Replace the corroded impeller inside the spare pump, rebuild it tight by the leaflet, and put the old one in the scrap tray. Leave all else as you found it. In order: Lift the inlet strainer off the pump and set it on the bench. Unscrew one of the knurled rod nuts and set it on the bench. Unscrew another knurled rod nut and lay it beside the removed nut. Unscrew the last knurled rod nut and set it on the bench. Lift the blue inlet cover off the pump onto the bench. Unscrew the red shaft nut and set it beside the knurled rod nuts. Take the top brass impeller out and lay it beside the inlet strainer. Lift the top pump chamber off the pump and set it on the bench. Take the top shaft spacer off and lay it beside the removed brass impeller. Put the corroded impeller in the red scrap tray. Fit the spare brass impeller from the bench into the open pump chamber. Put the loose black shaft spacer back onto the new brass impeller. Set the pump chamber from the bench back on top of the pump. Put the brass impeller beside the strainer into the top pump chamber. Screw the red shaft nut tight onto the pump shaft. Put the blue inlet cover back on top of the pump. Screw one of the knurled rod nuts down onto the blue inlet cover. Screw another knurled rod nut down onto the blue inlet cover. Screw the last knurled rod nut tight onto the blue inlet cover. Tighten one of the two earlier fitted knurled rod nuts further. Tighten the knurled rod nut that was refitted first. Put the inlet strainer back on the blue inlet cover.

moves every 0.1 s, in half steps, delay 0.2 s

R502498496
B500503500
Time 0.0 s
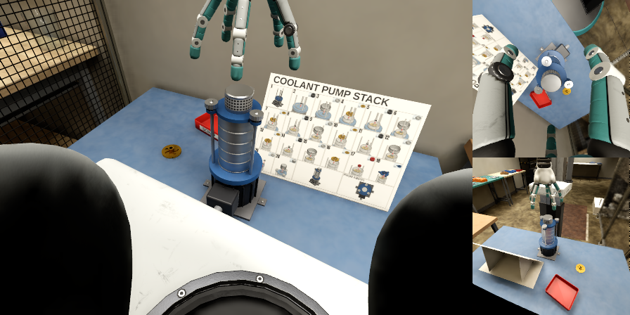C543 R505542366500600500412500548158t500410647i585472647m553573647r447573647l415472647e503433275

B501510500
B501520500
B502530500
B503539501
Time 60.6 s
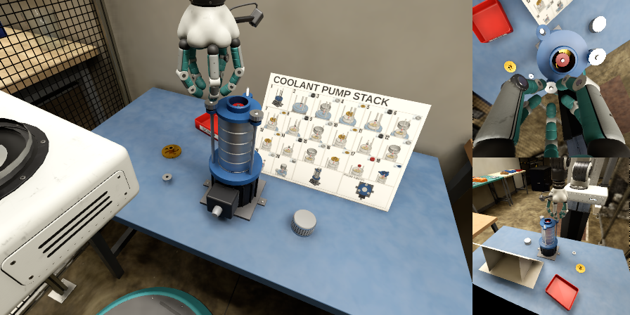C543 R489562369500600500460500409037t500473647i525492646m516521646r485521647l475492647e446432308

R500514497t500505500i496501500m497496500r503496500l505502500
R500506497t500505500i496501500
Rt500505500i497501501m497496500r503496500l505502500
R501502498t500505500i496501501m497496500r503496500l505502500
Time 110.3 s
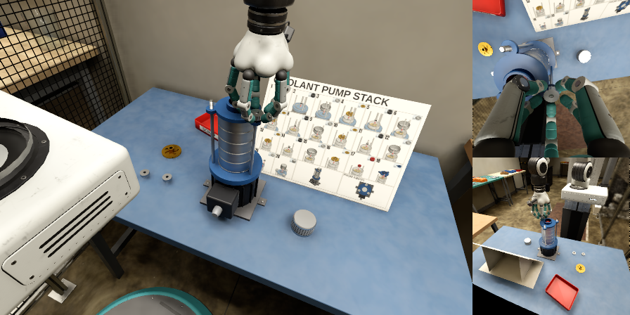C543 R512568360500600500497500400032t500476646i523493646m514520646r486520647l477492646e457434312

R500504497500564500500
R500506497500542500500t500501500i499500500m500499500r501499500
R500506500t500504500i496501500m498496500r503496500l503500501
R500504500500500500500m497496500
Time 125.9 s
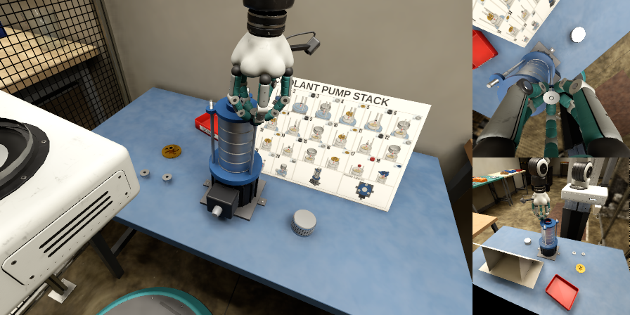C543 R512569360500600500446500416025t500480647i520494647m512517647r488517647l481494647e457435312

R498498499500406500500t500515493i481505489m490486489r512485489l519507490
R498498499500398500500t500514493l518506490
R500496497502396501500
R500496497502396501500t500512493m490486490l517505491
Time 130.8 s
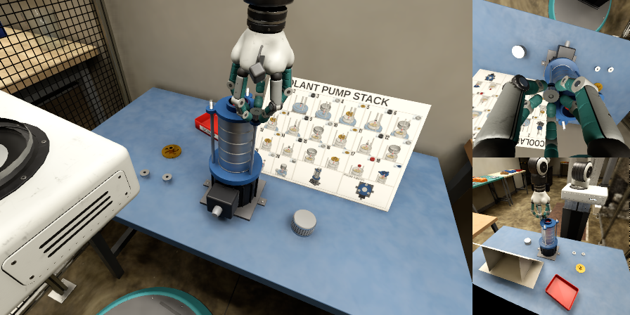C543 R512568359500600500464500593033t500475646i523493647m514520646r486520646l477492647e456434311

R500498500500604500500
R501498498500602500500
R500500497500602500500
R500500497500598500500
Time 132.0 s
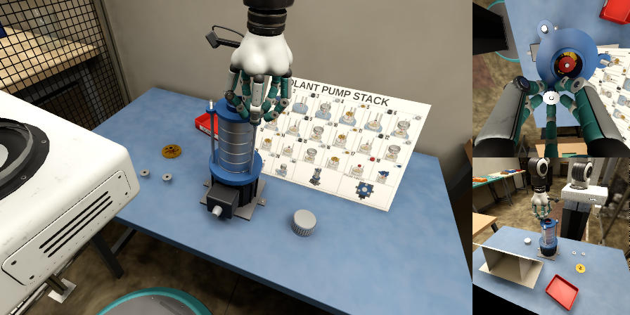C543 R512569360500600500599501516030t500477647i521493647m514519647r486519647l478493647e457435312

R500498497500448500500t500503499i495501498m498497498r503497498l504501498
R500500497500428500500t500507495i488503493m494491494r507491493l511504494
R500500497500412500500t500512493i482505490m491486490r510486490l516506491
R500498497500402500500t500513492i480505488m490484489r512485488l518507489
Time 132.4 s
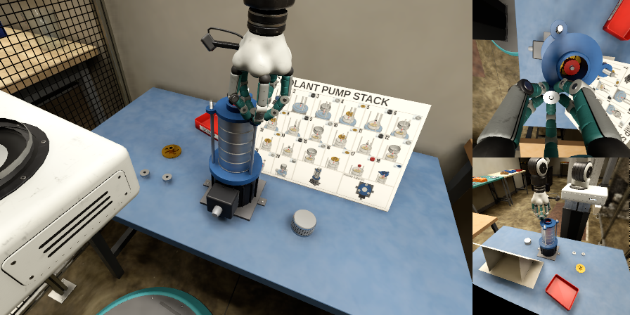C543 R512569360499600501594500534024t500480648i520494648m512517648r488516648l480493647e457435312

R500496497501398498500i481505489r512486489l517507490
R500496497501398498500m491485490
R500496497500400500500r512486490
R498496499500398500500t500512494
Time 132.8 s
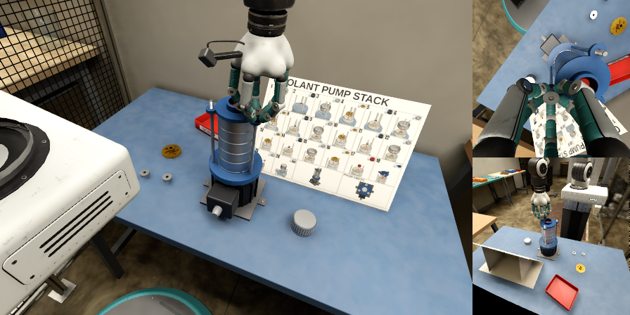C543 R512569360499600500552500585021t500482646i518495646m510516646r488515646l482494646e457435312

R498496499501398498500
R500496497501398498500
R500496497500398500500
R498496499500398500500
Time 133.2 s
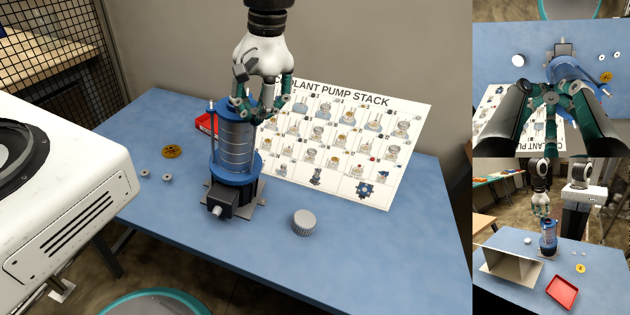C543 R512569359500600500470500595021t500481646i518495646m510516646r489515646l482494646e457435312

R498496499500400500500
R498496499500400500500
R498496499502398501500
R500496497503400500500
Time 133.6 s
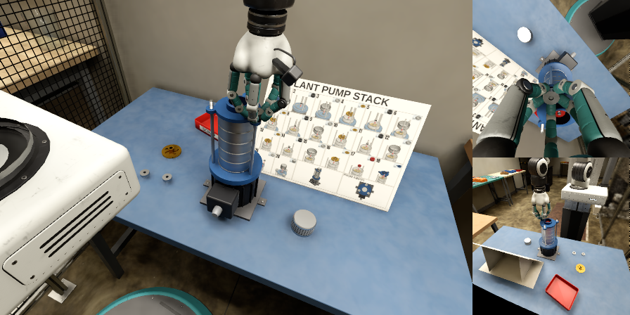C543 R512569359500600500412500548021t500482646i518495646m510516646r489515646l482494646e457435312

R500496497501412498500i481504490
R498498499500426500500
R498500499500446500500
R500498497500468500500
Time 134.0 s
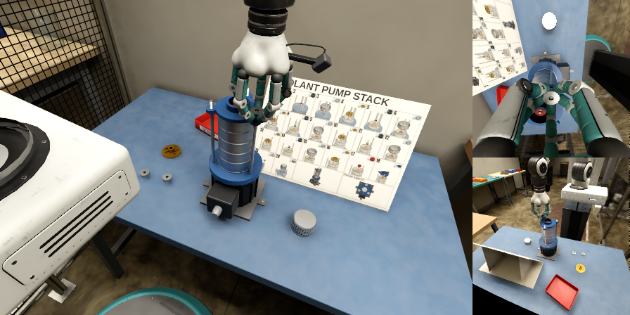C543 R512568359500600500403500478021t500481646i518495646m511515646r489515646l482494646e457435312

R500494497500486500500
R500492497
hold
hold
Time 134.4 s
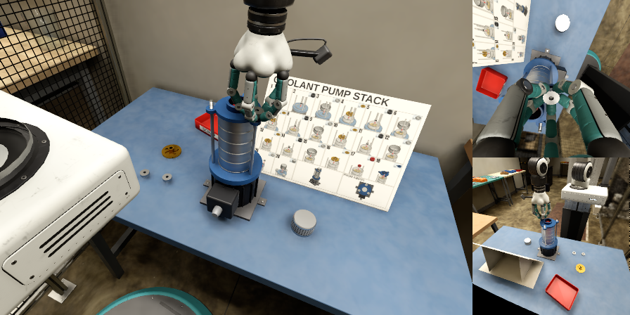C543 R512568360500600500413500451021t500481646i518494647m511515646r489515646l482494646e457435312

R498486499
R498472499
R498460499500502500500
R494456500500508500500
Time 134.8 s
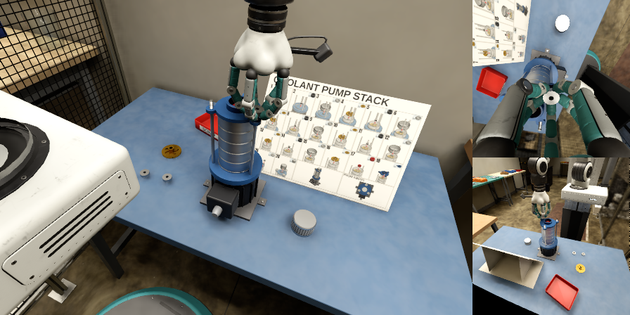C543 R512567359500600500413500452021t500481646i518494647m511515646r489515646l482494646e456434311

R470462511500520500500
R441474523502532501500
R417488534500536500500
R402500540500536500500
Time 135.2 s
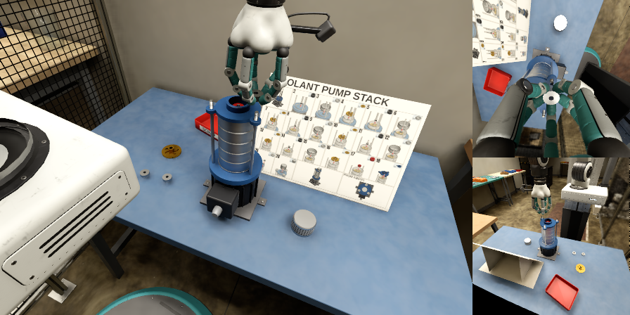C543 R509559361500600500409500458021t500481646i518494647m511515646r489515646l482494646e451432307

R398504542502536501500
R400506543502536501500
R401506541500536503500t500513493i481505489l516506491
R401506541500536503500
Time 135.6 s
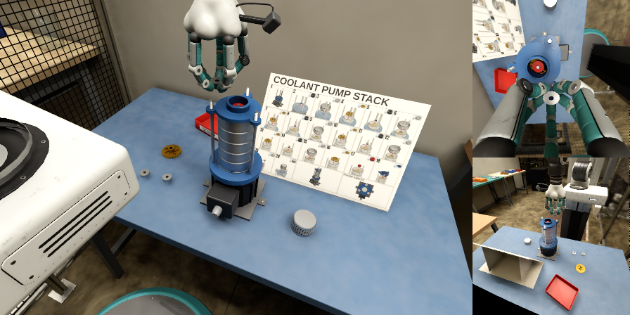C543 R489558369500600500401500484021t500481646i518494647m511515646r489515646l482494646e443431304

R401506541502536501500
R398506542502536501500
R398506542500536503500
R401506541500536503500
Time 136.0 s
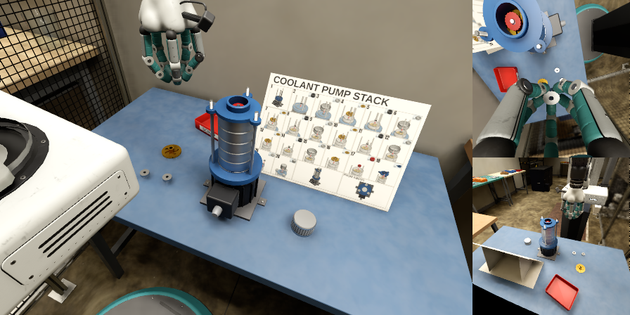C543 R468559379501600500401501511021t500481646i518494647m511515646r489515646l482494646e440431306

R402512543502538501500
R404522541502540501500
R408538539500544503500
R418554537500546503500
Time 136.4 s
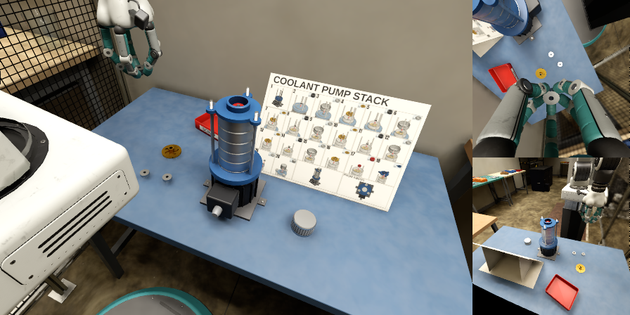C543 R446561388501600500408501538021t500481646i518494647m511515646r489515646l482494646e438432312

R431572531503548503500
R446586522503548503500
R463598515502544501500
R477606509502540501500
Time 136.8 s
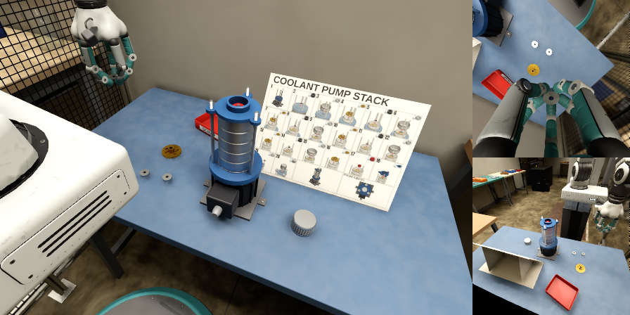C543 R427573396500600500426500567021t500481646i518494647m511515646r489515646l482494646e433436326

R489608504502538501500
R498608499502538501500
R503610497502536501500
R504610498502534501500
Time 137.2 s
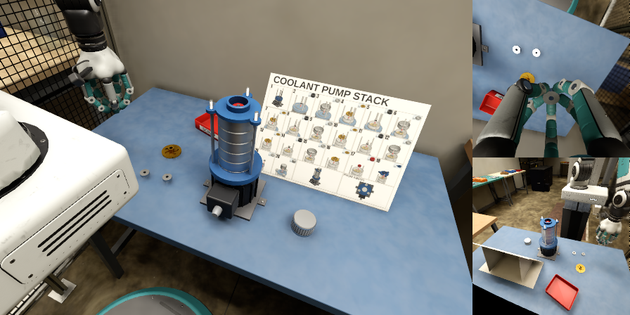C543 R421592399500600500447500585021t500481646i518494647m511515646r489515646l482494646e429446345

R501608498502534501500
R501606498502534501500
R503598497502532501500
R503584497500528500500i481506489m491486491l516505492
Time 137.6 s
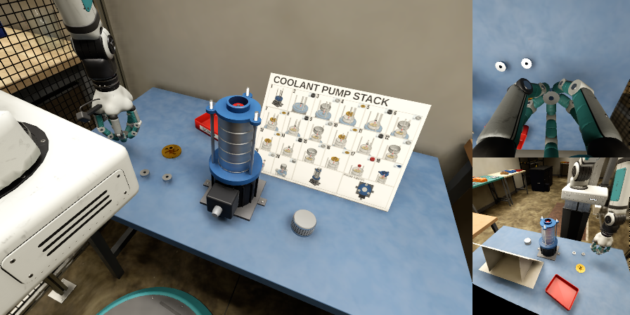C543 R421616399500600500472500596021t500481646i518494647m511515646r489515646l482494646e427462361

R500558497501518498500
R500538497503508500500
R500524497502504501500
R503518497
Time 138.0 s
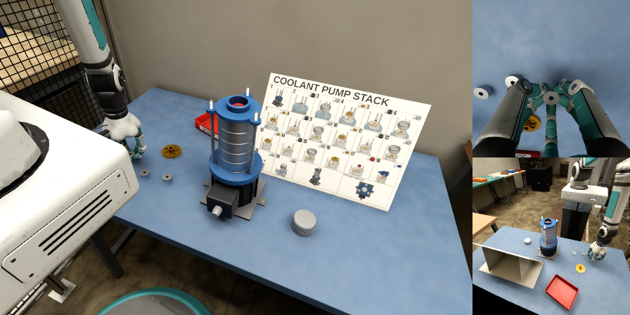C543 R421637399500600499494501600021t500481646i518494647m511515646r489515646l482494646e425477371

R501510498
hold
hold
hold
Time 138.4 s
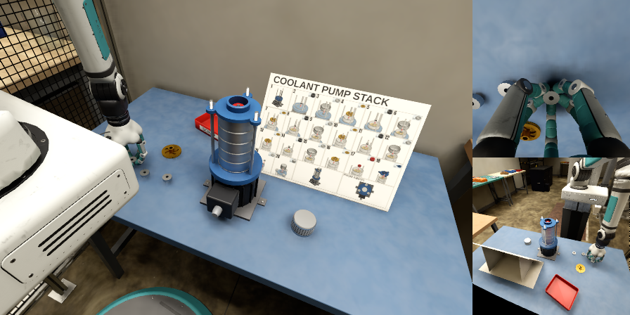C543 R421642399499600500497500600021t500481646i518495647m511515646r489515646l482494646e425481373

R501498498500496500500t500507497i490503495m495493496r506493496l508503496
R501498498500494500500t500501500i499500500m500499500r500499500l501500500
R500498497500496500500t500499500i501500500m501500500r500501500l499500500
Rm501500500
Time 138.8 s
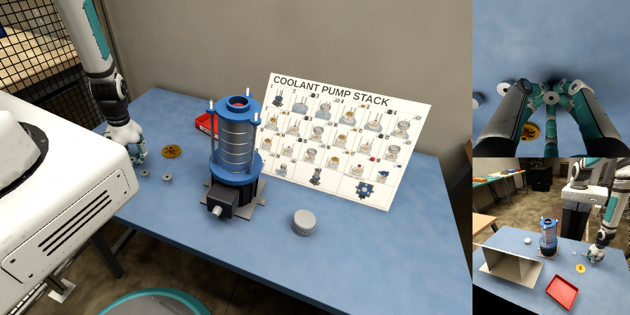C543 R421643399499600500495500600022t500481647i518495647m511516646r489516647l482494647e425481373

Rt500499499i500500499m500500499r500500499l499500499
Ri501500499m500501499r499501499
Rt500495499i505498499m503504499r497504499l495498499
Rt500492500i509497500m506508500r495507500l492497500
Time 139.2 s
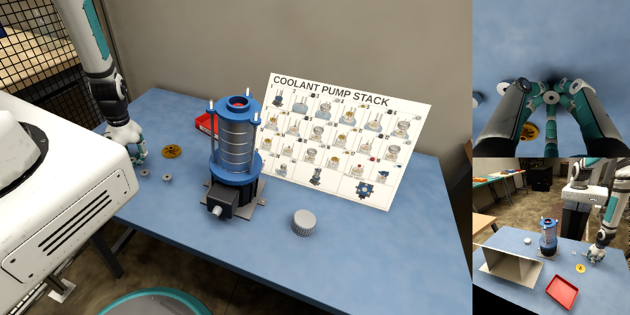C543 R421643399500600500494500600026t500479647i520494647m512517647r488517647l480493647e425481373

Rt500490500i510496500m506509500r494508500l490497500
Rm504506501r496506501l493498501
R501496498
R501486498
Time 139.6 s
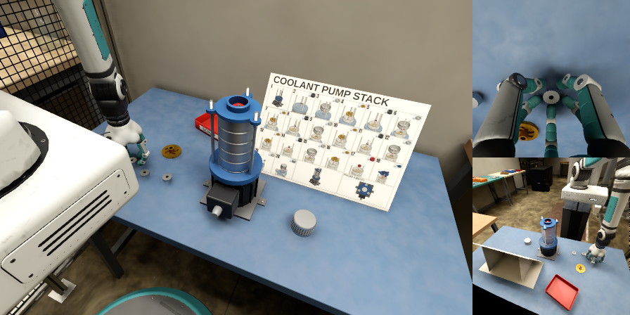C543 R421643399500600500494500600040t500472646i527492646m517523646r484522646l474491646e425481373

R503472497t500498500i502499500m502501500r498502500l498499500
R503448497t500495500i505499500m503504500r496505500l494498500
R500426497t500492500i507498500m505506500r495507500l492498500
R500408497r496505500
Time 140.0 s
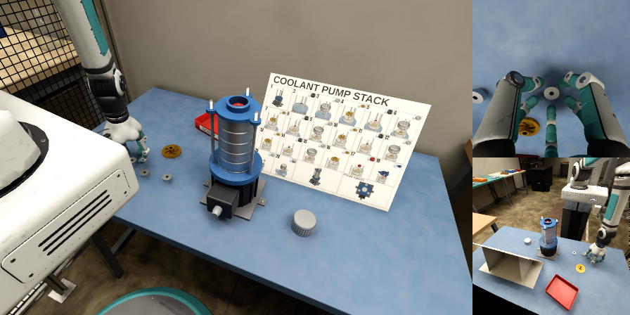C543 R421638399500600500494500600049t500467646i531490646m519526647r481526647l469490647e425479372

R500400497l496499500
R501396498
R501396498
R503396497
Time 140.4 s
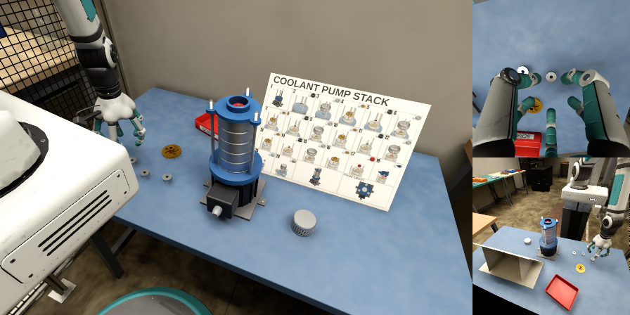C543 R421618399499600500494500600063t500460646i538488646m523532647r477532647l462488647e427463362

R503396497
R504396495
R508396497500502500500
R518400492
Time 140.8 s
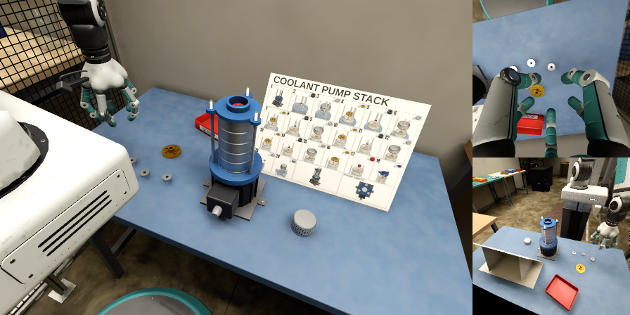C543 R421596399499600501494499600064t500460646i538488646m523532647r476532647l462488647e429448347

R529402488
R544410483
R558420479
R573434473
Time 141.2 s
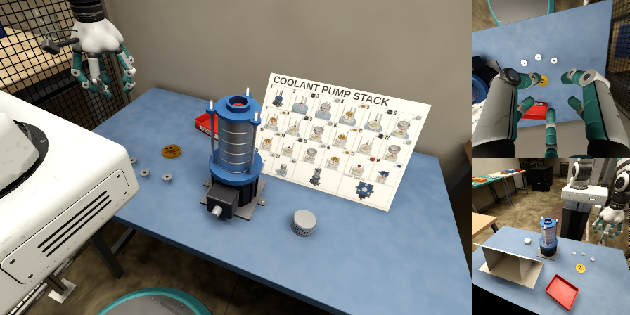C543 R425577398499600501495499600064t500460646i538488646m524532647r476532647l462488647e432438330

R583446471
R591462468498502499500
R595474466
R597482465
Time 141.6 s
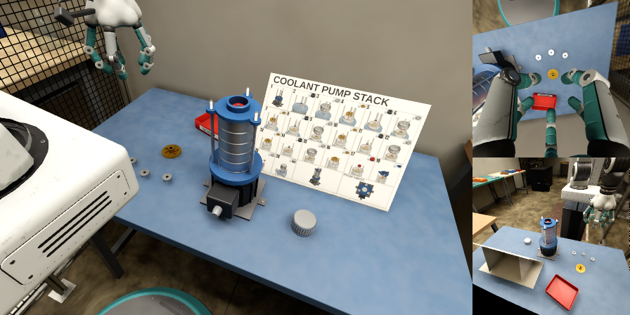C543 R442561392499600501495499600064t500460646i538488646m524532647r476532647l462488647e437433315

R597486465
R598488466
R600488467
R601488466
